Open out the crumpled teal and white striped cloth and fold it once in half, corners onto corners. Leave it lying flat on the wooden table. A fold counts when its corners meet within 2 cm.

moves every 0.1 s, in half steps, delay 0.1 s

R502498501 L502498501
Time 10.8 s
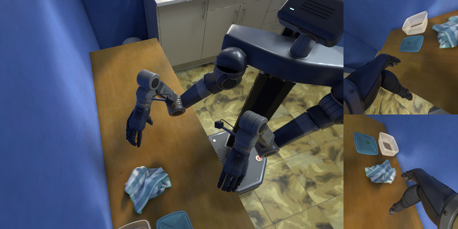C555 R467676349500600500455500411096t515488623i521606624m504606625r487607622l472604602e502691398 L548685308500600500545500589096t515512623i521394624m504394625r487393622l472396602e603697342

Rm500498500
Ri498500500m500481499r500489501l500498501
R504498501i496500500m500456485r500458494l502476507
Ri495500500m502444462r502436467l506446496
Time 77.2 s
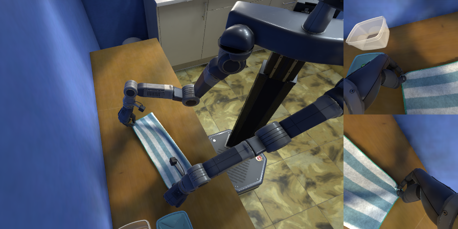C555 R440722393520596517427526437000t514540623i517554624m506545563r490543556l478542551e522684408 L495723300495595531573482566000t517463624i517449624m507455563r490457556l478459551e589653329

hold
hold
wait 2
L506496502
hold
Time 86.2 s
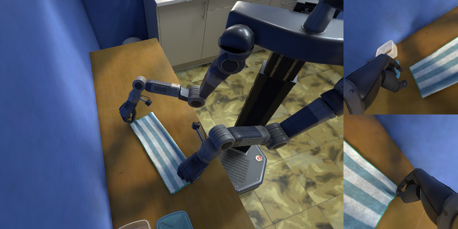C555 R438720397500600500424500435000t516541622i517552623m506544570r490541562l479540556e530687409 L512690310500600500586500552017t515475624i515431625m506456574r490460566l479461560e602674341

R540418508t500495501i499506501m500500502r500500502l501499503
R550412508t499484502i498517502m500499504l500499503
R553412507498500499500t500491502i499509502r500500502
R549420507t500487501i499513501m500500502r500500502l500500502
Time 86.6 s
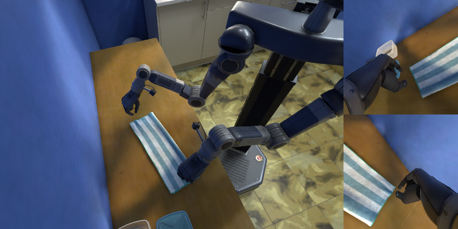C555 R448700399499600500424499435009t515530624i515564625m506543573r490541564l479539558e531688410 L512690310499600500586500552017t515475624i515431625m506456574r490460566l479461560e602674341

R540434505t500489500i500510500
R522462503
R509488501
Rt500498500
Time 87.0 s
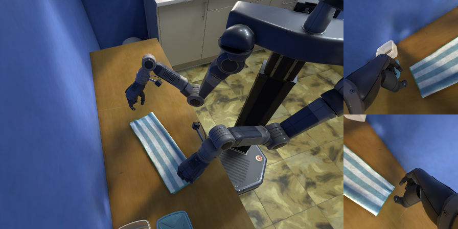C555 R453691399500600500424500435023t515520625i515573625m506543574r490541566l479539560e530687411 L512690310499600500586500552017t515475624i515431625m506456574r490460566l479461560e602674341

hold
hold
hold
hold
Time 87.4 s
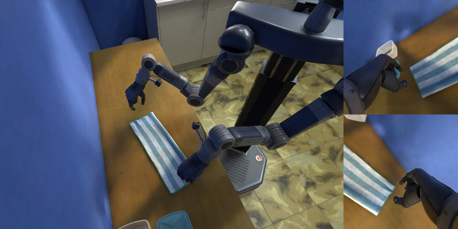C555 R453691399500600500424500435025t515519625i515574625m506543574r490541566l479539560e530687411 L512690310499600500586500552017t515475624i515431625m506456574r490460566l479461560e602674341

hold
R502498501
hold
hold
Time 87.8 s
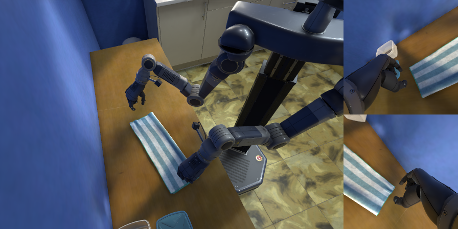C555 R453691399500600500424500435025t515519625i515574625m506543574r490541566l479539560e530687411 L512690310499600500586500552017t515475624i515431625m506456574r490460566l479461560e602674341

done
